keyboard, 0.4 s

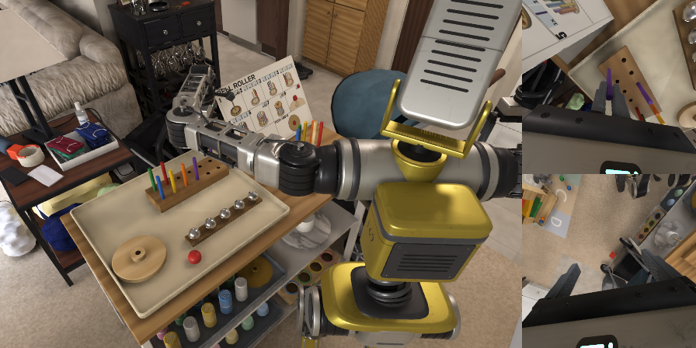R 664 564 760, 0 100 0, -100 0 3, 110. L -179 689 977, 0 100 0, -10 0 -100, 11. Base. Camera 858, 0 67 74, 100 0 0

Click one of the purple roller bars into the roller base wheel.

L> d60 r9 s4 e10 x11
